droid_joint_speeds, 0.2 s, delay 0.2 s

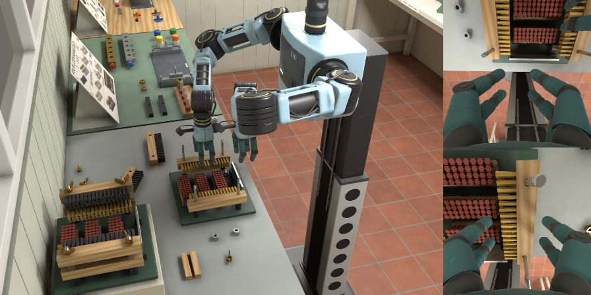R joints 62 37 -91 111 -118 82 -13, 377 -95 101, 0 0 -100, -1 -100 0, 72, tips 19 -44 131, 19 44 131, -19 44 131, -19 -44 131. L joints 100 25 -114 133 -97 70 17, 274 48 191, 0 0 -100, 0 -100 0, 35, tips 19 26 131, 19 -25 131, -19 -25 131, -19 25 131. Torso joints 861. Base. Camera 632 1227 1115, -19 -78 -59, -97 24 -1

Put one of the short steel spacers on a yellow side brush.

[-0.05, -0.03, -0.03, -0.07, -0.05, -0.06, -0.01, 0.36, 0.000, 0.000, 0.000, 0.000, 0.000, 0.000, 0.000, 0.000, 0.000, 0.000, 0.000, 0.000, 0.00, 0.00, 0.00, 0.00, 0.00, 0.00, 0.00, 0.69, 0.000, 0.000, 0.000, 0.000, 0.000, 0.000, 0.000, 0.000, 0.000, 0.000, 0.000, 0.000, 0.000, 0.000, 0.000, 0.00]
